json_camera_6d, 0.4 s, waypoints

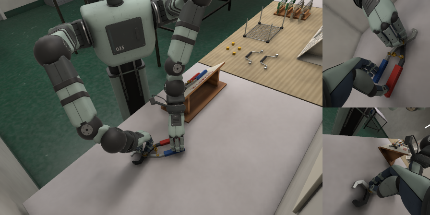R -69 149 788, 11 71 70, 54 -63 56, 0, tips 12 32 104, 18 40 105, 3 48 104, -11 47 102. L 50 125 800, 11 72 69, 2 -69 72, 44, tips 12 -11 104, 18 -68 105, 3 -66 105, -10 -67 102. Base. Camera 675, -11 -71 -69
{"right": {"position": [-0.069, 0.149, 0.788], "rotation": [-0.833, -0.318, 0.452, 0.542, -0.630, 0.556], "gripper": 0.000, "thumb": [0.012, 0.032, 0.104], "index": [0.018, 0.040, 0.105], "middle": [0.003, 0.048, 0.104], "ring": [-0.011, 0.047, 0.102]}, "left": {"position": [0.050, 0.125, 0.800], "rotation": [-0.994, 0.067, 0.090, 0.019, -0.691, 0.723], "gripper": 0.044, "thumb": [0.012, -0.011, 0.104], "index": [0.018, -0.068, 0.105], "middle": [0.003, -0.066, 0.105], "ring": [-0.010, -0.067, 0.102]}, "base": [0.000, 0.000, 0.000]}

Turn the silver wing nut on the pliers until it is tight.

{"right": {"position": [-0.066, 0.148, 0.789], "rotation": [-0.630, -0.491, 0.602, 0.769, -0.504, 0.393], "gripper": 0.000, "thumb": [0.016, 0.057, 0.090], "index": [0.015, 0.025, 0.097], "middle": [0.003, 0.043, 0.101], "ring": [-0.010, 0.042, 0.100]}, "left": {"position": [0.052, 0.130, 0.811], "rotation": [-0.994, 0.068, 0.091, 0.017, -0.708, 0.706], "gripper": 0.039, "thumb": [0.011, -0.014, 0.105], "index": [0.018, -0.065, 0.105], "middle": [0.004, -0.068, 0.107], "ring": [-0.010, -0.067, 0.102]}, "base": [0.000, 0.000, 0.000]}
